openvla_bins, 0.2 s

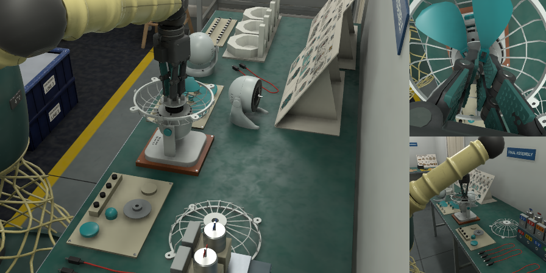R -80 -126 1302, 1 82 57, 75 37 -54, 10. Base. Camera 844, -1 -82 -57

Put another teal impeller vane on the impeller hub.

128 128 128 128 128 128 57 128 128 128
